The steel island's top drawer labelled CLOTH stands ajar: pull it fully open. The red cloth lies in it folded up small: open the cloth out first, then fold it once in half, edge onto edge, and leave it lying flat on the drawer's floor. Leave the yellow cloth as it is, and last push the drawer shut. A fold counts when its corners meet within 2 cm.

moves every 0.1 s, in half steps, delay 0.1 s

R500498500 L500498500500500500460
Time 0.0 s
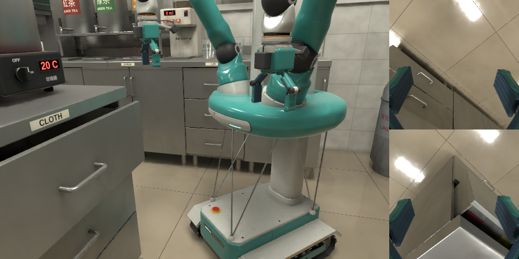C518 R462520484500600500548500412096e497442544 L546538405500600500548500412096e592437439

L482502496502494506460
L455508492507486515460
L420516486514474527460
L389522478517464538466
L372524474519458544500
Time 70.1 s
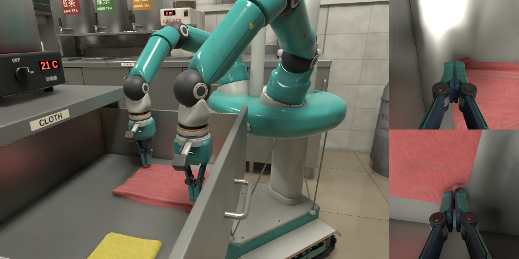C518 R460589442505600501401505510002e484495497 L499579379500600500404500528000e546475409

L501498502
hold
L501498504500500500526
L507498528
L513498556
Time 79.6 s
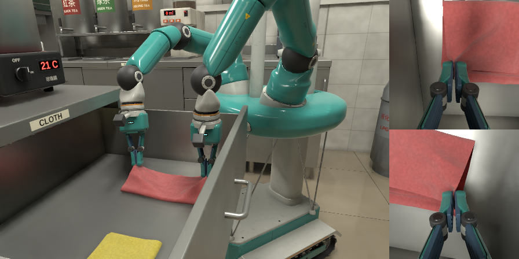C518 R458581422504597476401507509002e486496495 L507581405500600500404500527002e548465415

R507532512504500502500 L504532512
R505522506 L502522506
R501508502
hold
hold
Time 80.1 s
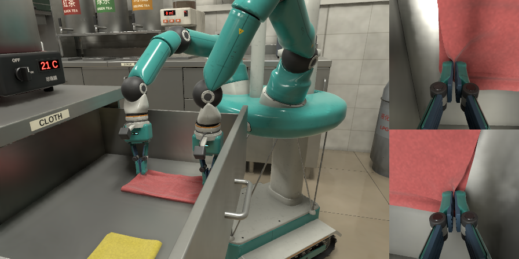C518 R459589425504598480401506509002e485499495 L507589408500600500404500528002e545469414

hold
R501498502498500501513 L503498500500500500513
hold
hold
hold
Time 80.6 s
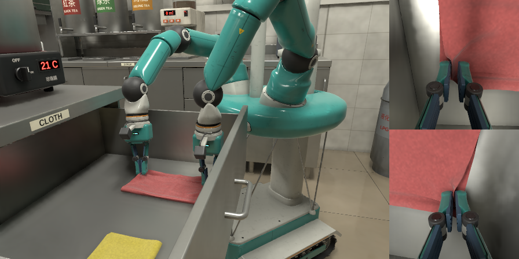C518 R459589425503598479401505509007e485498495 L508589408500600500404500528014e546469414

R500496500
hold
hold
hold
R501478504501500502500 L500478503
R505458509501500504500 L501458504
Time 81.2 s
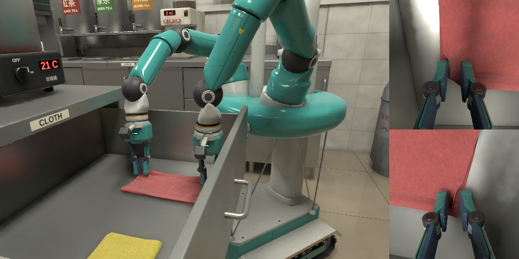C518 R459588425503598479401505509015e485498495 L508588408500600500404500528015e546469414

R508442519505500506500 L504444515
R511442527509500505500 L509444524
R510448528511502504500 L510450525
R510458525510502503500 L507458522
R507474515506500501500 L504474515
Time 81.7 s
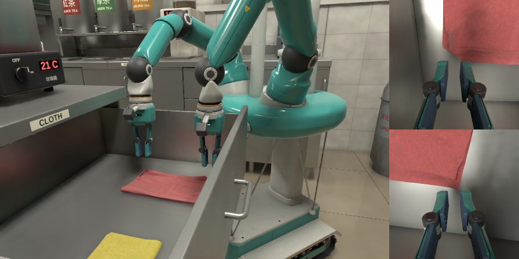C518 R461575431499599485401500510015e487486498 L509575412500600500404500528015e551460419

hold
hold
hold
hold
hold
R498510491499500498500 L475510510500500500485
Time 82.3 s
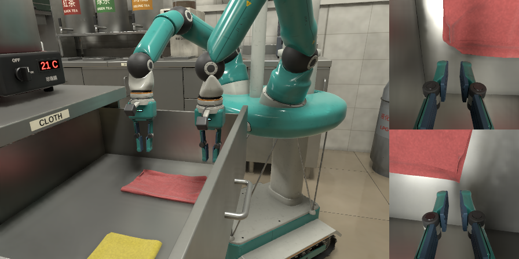C518 R462573432499599487401500510015e488483499 L509573414500600500404500528015e552457420

R496524482495500497500 L446522522
R494536477492500493500 L426532533
R492536473492498493500 L420534535
R494534477492498493500 L430534530
R496530482493500495500 L446532522
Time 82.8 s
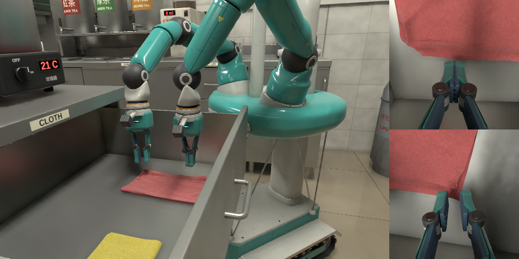C518 R460581427503598482401505509015e486491496 L493581420500600500404500528000e539465423

R498524491 L468530515
R501522494 L486528508
R502520499 L494528502
R500518500 L497526500
R498510501 L500516500
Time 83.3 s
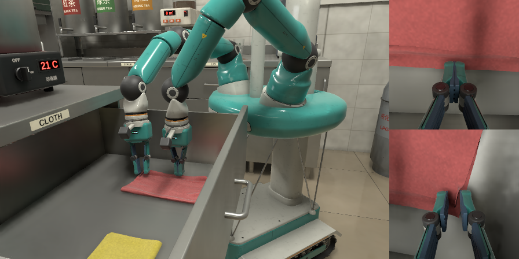C518 R460588425505598480401507509015e486499495 L487590423500600500404500528000e530473424

R501502502
hold
hold
R500498500500500500485
hold
hold
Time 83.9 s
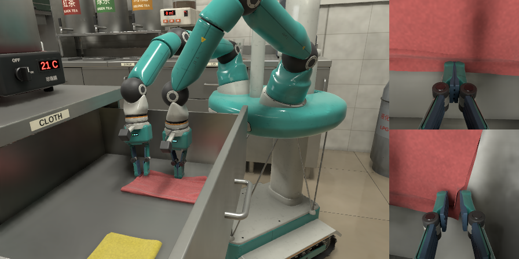C518 R459589425505598480401507509015e485500494 L487591423500600500404500528000e530474423

hold
hold
hold
hold
hold
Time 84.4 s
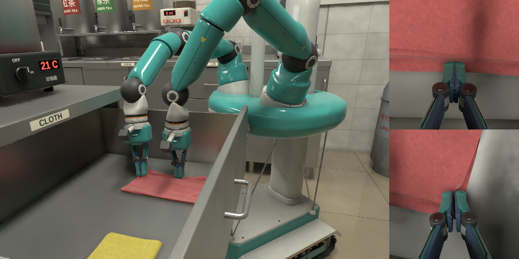C518 R459589425505598480401507509002e485500494 L487591423500600500404500528000e530474423

hold
hold
R499488506501500504500
R499484511502502509500
R500490513502502509500
R500502510502500506500
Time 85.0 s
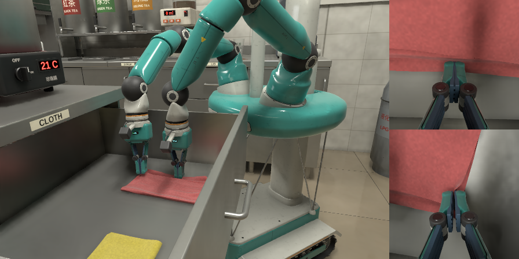C518 R459588426502598480401504510002e485497495 L487591423500600500404500528000e530474423

R499502506
hold
hold
R500498500
R500498500500500500513
hold
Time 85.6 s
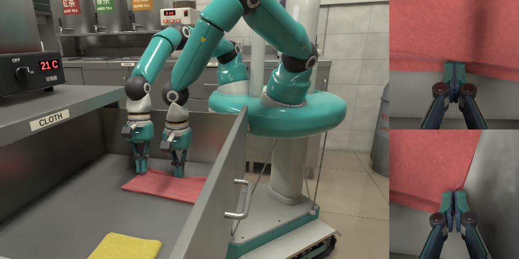C518 R459588427500598481400501510002e486496495 L487591423500600500404500528000e530474423

hold
hold
hold
hold
R502478503 L507474499
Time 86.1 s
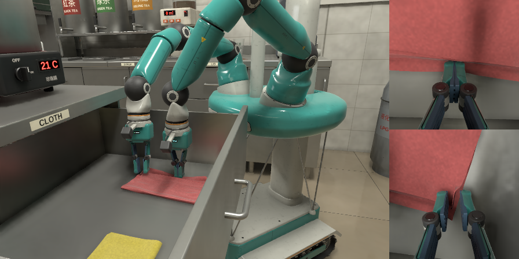C518 R459588427500598481401502510015e485496495 L487591423500600500404500528000e530474423

R502458506 L516450495
R505450509504500499500 L538446483
R507458512508500497500 L559462471
R506462513509500495500 L573474460
R507464515508500497500 L576476460
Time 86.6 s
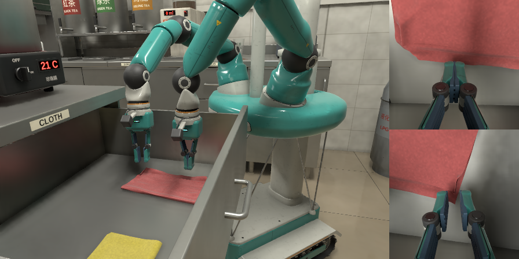C518 R460579429501599485401503510015e486490497 L496582418500600500404500528000e538466422

R507468515508500497500 L570478465
R507474512508500497500 L556484471
R503482508 L532490482
L513494494
R501498502
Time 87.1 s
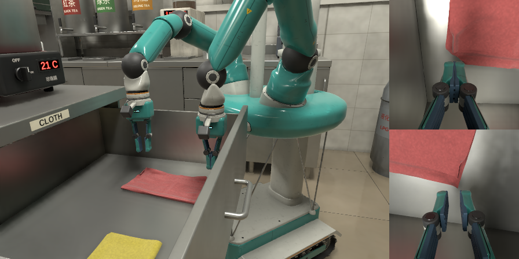C518 R461573432503599490401504510015e487486498 L510578411499600500404499528000e551460418

hold
hold
hold
L500498500500500500517
hold
hold
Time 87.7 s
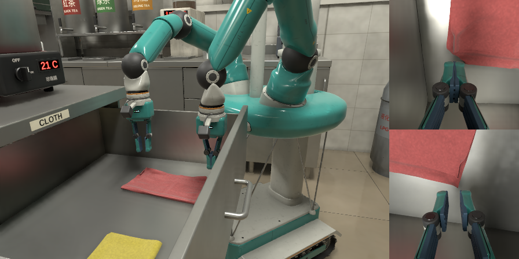C518 R461573432503599490401504510015e487486498 L510578411500600500404500528000e551460418

hold
hold
hold
R499508493497502502500 L500502497
R498528481489506506500 L497512490
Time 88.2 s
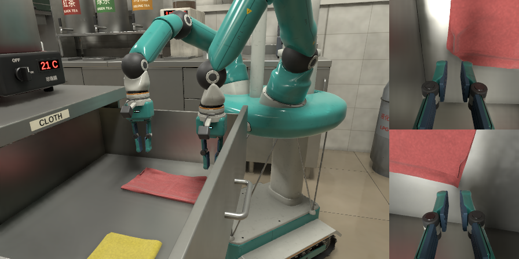C518 R461573432503599490401504510015e487486498 L510578411500600500404500528017e551460418

R496544472483510508500 L496520482
R493548472479512509500 L496522482
R495540478483510508500 L498520488
R498530488 L499518493
R499522496 L500520497
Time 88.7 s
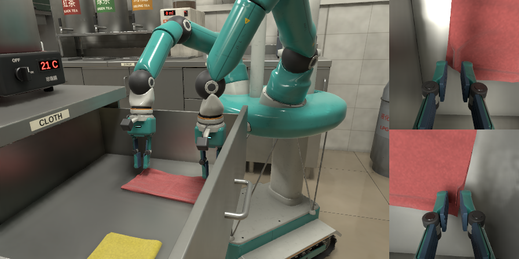C518 R460585426496597477402500518015e486490497 L509584407500600500404500528017e549465415

R500520500 L500520500
R500514500 L500516500
R500504500
hold
R501498502
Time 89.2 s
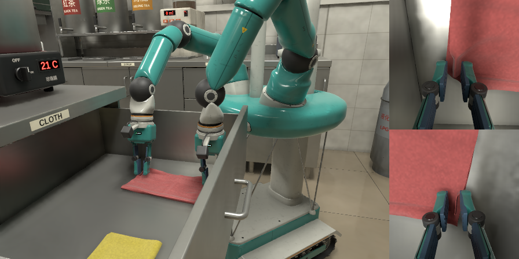C518 R459589426495597477402500518015e486494496 L509588407500600500404500528017e547469413

hold
R501498502500500500485 L501498502500500500483
hold
hold
L500498500
hold
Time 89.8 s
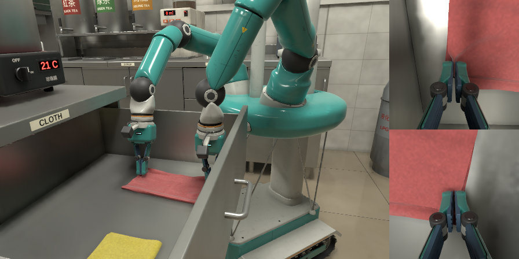C518 R460589426495597477402500518002e486494496 L509588407500600500404500528002e547468413

hold
hold
hold
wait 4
R498472491498498494500 L498476491497500500500
R496448482497498490500 L496452482
